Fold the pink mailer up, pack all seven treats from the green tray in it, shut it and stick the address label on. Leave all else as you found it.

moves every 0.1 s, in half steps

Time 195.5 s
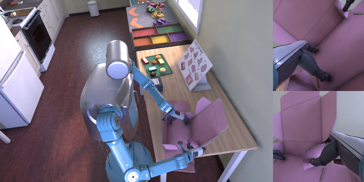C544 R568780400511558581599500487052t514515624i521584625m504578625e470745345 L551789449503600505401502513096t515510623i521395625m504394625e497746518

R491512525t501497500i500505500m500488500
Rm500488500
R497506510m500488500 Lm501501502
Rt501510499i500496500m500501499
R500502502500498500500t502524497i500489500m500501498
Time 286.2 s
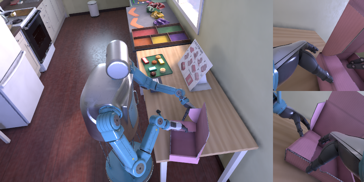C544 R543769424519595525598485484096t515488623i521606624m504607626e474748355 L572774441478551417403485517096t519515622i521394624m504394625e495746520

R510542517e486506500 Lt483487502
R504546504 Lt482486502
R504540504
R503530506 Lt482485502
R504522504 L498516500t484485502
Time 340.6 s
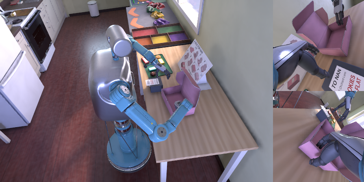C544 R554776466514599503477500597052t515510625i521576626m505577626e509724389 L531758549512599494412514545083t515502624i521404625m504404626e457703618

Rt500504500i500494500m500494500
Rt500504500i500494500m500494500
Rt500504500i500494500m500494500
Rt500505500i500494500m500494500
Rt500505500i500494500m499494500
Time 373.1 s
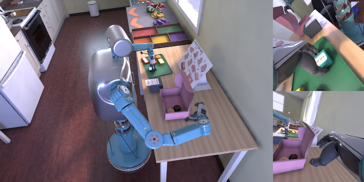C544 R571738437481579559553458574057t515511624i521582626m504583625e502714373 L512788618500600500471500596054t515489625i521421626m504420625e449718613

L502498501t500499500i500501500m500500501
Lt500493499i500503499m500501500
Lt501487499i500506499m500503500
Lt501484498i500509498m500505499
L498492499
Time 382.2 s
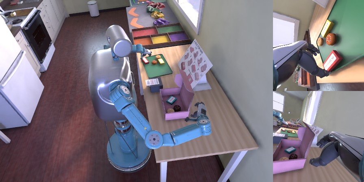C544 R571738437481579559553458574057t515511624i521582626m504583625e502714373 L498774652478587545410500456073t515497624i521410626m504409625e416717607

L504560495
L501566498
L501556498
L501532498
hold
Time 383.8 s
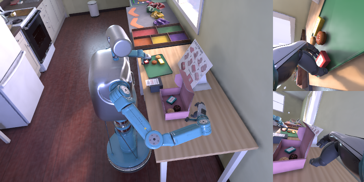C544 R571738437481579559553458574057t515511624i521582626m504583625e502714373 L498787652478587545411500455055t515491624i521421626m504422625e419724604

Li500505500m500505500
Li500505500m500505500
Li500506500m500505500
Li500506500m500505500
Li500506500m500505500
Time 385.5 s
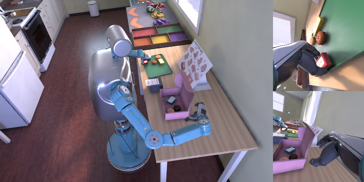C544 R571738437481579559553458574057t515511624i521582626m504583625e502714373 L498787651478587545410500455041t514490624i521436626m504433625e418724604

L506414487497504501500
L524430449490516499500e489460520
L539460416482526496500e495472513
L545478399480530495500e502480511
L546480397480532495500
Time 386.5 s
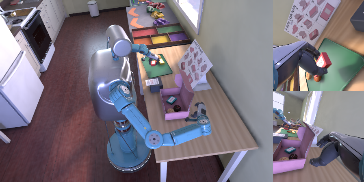C544 R571738437481579559553458574057t515511624i521582626m504583625e502714373 L518766608499597523400499500041t515490624i521436626m504433626e424711613

L551474395477532494500
L549476392477532494500
L551478395479532495500
L551482395479532495500
L542484394481534494500
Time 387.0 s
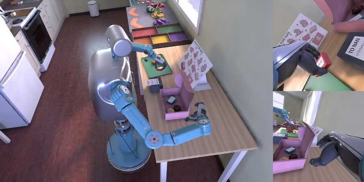C544 R571738437481579559553458574057t515511624i521582626m504583625e502714373 L531760579507600503404506529041t515490624i521436626m504433626e440711616

L520488391491538489500
L498490387501542484500
L488488386507546479500
L493488385510540482500
L510494383514522490500
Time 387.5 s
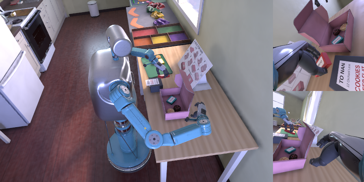C544 R571738437481579559553458574057t515511624i521582626m504583625e502714373 L532757549520598500423516562041t515490624i521436626m504433626e449724609

L526500380516506495500
L529502377518498498500
L527502376520498498500
L527500376520498496500
L529510389518498498500
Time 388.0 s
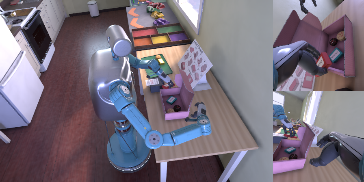C544 R571738437481579559553458574057t515511624i521582626m504583625e502714373 L539758516523596516425507565041t515490624i521436626m504433625e475743580

L536546432514500503500
L534576474508500507500
L520580496502500505500
L506568502
L499556504
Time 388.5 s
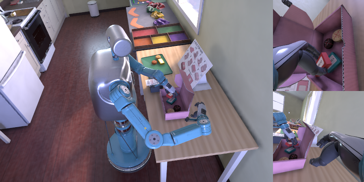C544 R571738437481579559553458574057t515511624i521582626m504583625e502714373 L546774507520595524424499565041t515490624i521436626m504433625e478746569

L499542504
L499522504
hold
hold
L500500500t501484499i500510497m501505498
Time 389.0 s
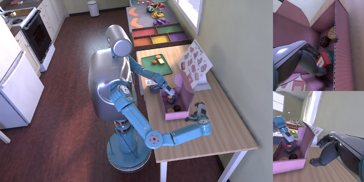C544 R571738437481579559553458574057t515511624i521582626m504583625e502714373 L545780508520595523424500565041t515490624i521436626m504433625e476747570

Lt500493500i500504499m500502499
Lt500501500i500499500m500499500
Lt500501500
Lt500501500i500498500m500498500
Lt500502500i500498500m500498500
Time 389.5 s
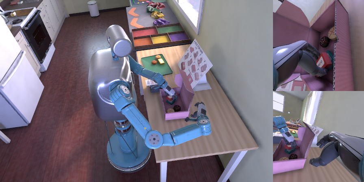C544 R571738437481579559553458574057t515511624i521582626m504583625e502714373 L545780508520595523424500565045t514492624i521433626m504431626e476747570

Lt500504500i500496500m500496500
Lt500507500i500486500m500486500
Lt500505500i500483500m500485500
Lt501501500
Lt501497500
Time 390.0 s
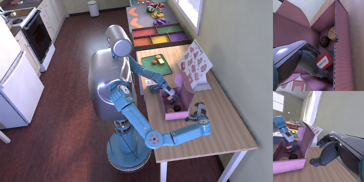C544 R571738437481579559553458574057t515511624i521582626m504583625e502714373 L545780508520595523424500565067t515498624i521416626m504416626e476747570

Lt501495500
Lt500495500
L500496500t500496500
L499490502
L500464500
L498430499t500501500i500498500m500498500
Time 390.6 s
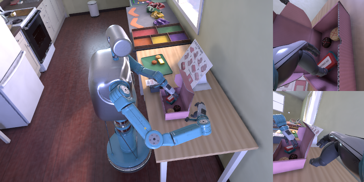C544 R571738437481579559553458574057t515511624i521582626m504583625e502714373 L545776508520595523424500565062t515492624i521415626m504415626e477746570

L485426499497500497500t500507500i500492500m500493500
L469444504494500494500t500512500i500488500m500488500
L464470543489500494500
L469488591484502499500
L473494622480502502500
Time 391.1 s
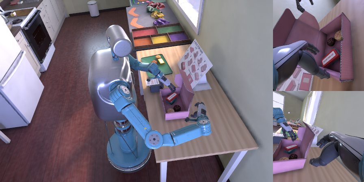C544 R571738437481579559553458574057t515511624i521582626m504583625e502714373 L538763520523596513425509565086t515504624i521403626m504403626e471744581

L473490628480502504500
L470490625482502504500
L470492625482500504500
L483494623483488507500
L501498616487470513500
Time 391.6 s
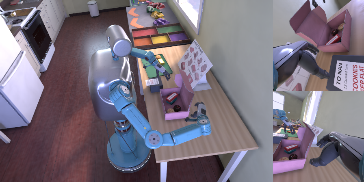C544 R571738437481579559553458574057t515511624i521582626m504583625e502714373 L532761553519598498421516559086t515504624i521403626m504403626e448721611

L509502611492458518500
L506504612494456519500
L496506611497472516500
L485510607499496508500
L481514606501510504500
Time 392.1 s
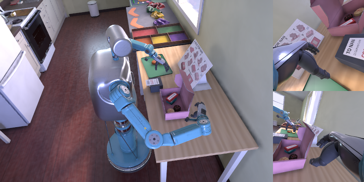C544 R571738437481579559553458574057t515511624i521582626m504583625e502714373 L531763582507600497409507540086t515504624i521403626m504403626e442702619

L480518609503514503500
L479518611503512503500
L478516613503512503500
L478514613503514503500
L477514612503514503500
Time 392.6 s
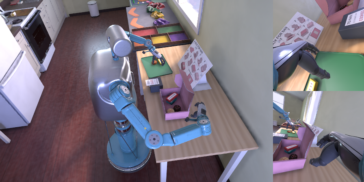C544 R571738437481579559553458574057t515511624i521582626m504583625e502714373 L526767613503600499414504551086t515504624i521403626m504403626e441689622

L475512612501514503500
L477512612502514505500
L477514611502514505500
L477518606502514505500
L484516573503510503500
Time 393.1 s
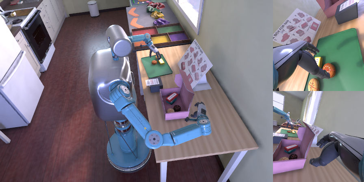C544 R571738437481579559553458574057t515511624i521582626m504583625e502714373 L519771642501600499421502561086t515504624i521403626m504403626e447705618

L495508528503506503500
hold
hold
L495532509
L490566516
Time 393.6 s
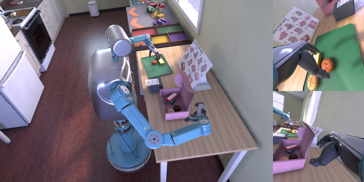C544 R571738437481579559553458574057t515511624i521582626m504583625e502713373 L518776645500600500422500562086t515504624i521403626m504403626e452709617

L495578509
L501566503
L503540499
hold
hold
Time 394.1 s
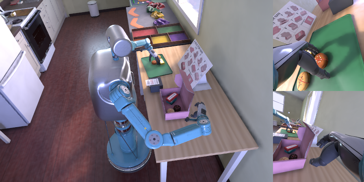C544 R571738437481579559553458574057t515511624i521582626m504583625e502714373 L518787646500600500422500562086t515504624i521403626m504403626e461715612

Lt500497500i500501500m500502500
Lt500495500i500503500m500504500
Lt500495500m500504500
Lt500495500i500503500m500505500
Lt500495500i500503500m500505500
Lt500495500m500505500
Lt499495500i500503500m500505500
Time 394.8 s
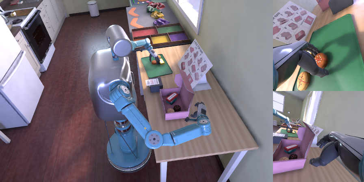C544 R571738437481579559553458574057t515511624i521582626m504583625e502714373 L518787646500600500422500562070t516495624i521408626m504411626e460715612

Lt499496500i500503500m500505500
Lt500496500m500505500
Lt500496500i500503500m500505500
Lt500496500m500505500
Lt500496500i500503500m500505500
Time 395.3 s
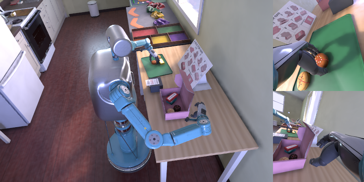C544 R571738437481579559553458574057t515511624i521582626m504583625e502714373 L518787646500600500422500562059t515489624i521412626m504418626e460715612

Lt500496500i500503500m500505500
Lt500496500m500505500
Lt500501500i500503500m500500499
Li500503500
Li500503500
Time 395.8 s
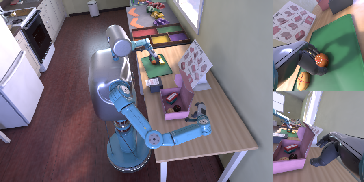C544 R571738437481579559553458574057t515511624i521582626m504583625e502714373 L518787646500600500422500562056t515489624i521417626m504420625e460715612

Li500504500
Li500504500
Li500504500
Li500505500
Lt500495499i500502499m500501500
L498498499t500489499i500505499m500503500
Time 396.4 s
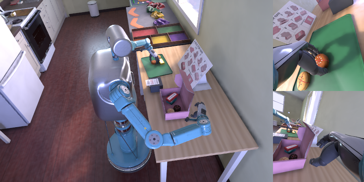C544 R571738437481579559553458574057t515511624i521582626m504583625e502714373 L518787646500600500422500562054t515489624i521421626m504420625e460715612

Lt501483499i500507499m500505500
L500498500t501485499i500509499
Lt501485498i500511498m500506499
hold
Li499511499
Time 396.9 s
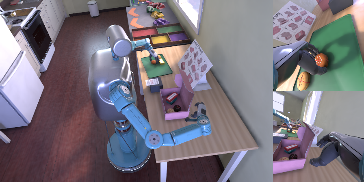C544 R571738437481579559553458574057t515511624i521582626m504583625e502714373 L518787646500600500422500562051t515487624i522421625m504421625e460715612

hold
hold
L502452501
L504412493500498500500
L510422459499494497500e424446531
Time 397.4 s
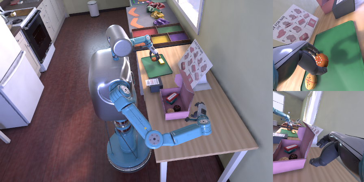C544 R571738437481579559553458574057t515511624i521582626m504583625e502714373 L519776645500600501421500561051t515487624i521421626m504421625e453711615

L519458420497490497500
L523478394497488497500
L525480384497488497500
L522480381497488497500
L522480381496486494500
